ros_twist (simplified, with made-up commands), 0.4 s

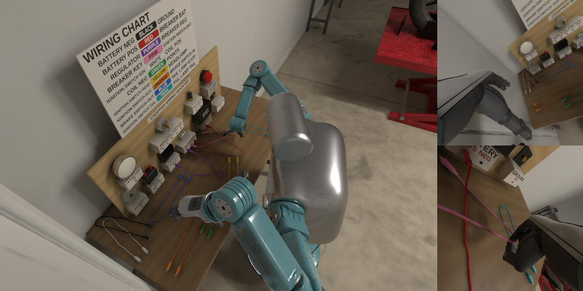R 342 -353 843, -21 -5 -98, 23 -97 0, 0, tips 17 41 107, 19 51 108, 7 45 62. L 329 342 1283, 0 0 -100, -100 0 0, 96, tips 15 12 123, 21 -106 124, 4 -106 125. Base. Camera 171 576 1927, 20 -59 -78, -97 -25 -6

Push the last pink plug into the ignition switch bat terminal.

right_twist: {linear: {x: -0.014, y: -0.021, z: -0.001}, angular: {x: 0.00, y: 0.03, z: 0.00}}
right_gripper: {position: 0.000}
right_thumb: {thumb_x: 0.000, thumb_y: 0.000, thumb_z: 0.000}
right_index: {index_x: 0.000, index_y: 0.000, index_z: 0.000}
right_middle: {middle_x: 0.000, middle_y: 0.000, middle_z: 0.000}
left_twist: {linear: {x: 0.000, y: 0.000, z: 0.000}, angular: {x: 0.00, y: 0.00, z: 0.00}}
left_gripper: {position: 0.096}
left_thumb: {thumb_x: 0.000, thumb_y: 0.000, thumb_z: 0.000}
left_index: {index_x: 0.000, index_y: 0.000, index_z: 0.000}
left_middle: {middle_x: 0.000, middle_y: 0.000, middle_z: 0.000}
cmd_vel: {linear: {x: 0.000, y: 0.000}, angular: {z: 0.000}}
